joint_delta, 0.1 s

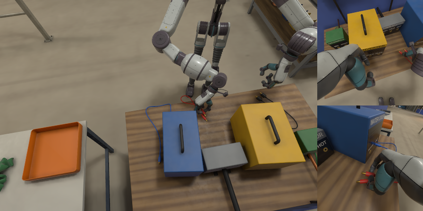R joints 70 23 -86 89 27 -96 146, 746 -44 57, 34 18 -92, 32 -94 -7, 1, tips 22 42 133, 28 71 135, 9 56 79. L joints 47 50 -26 116 64 -100 70, 594 249 287, -28 -44 -85, -85 -30 44, 13, tips 24 -34 133, 26 -82 135, 9 -54 93. Torso joints 559. Base. Camera 1292 -195 1148, -45 -13 -88, -16 98 -6

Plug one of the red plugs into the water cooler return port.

R489539519531521488519499t506519490i503481489m500500500 L500500499500499499500499t500500500i500499500m500500500 B500500500
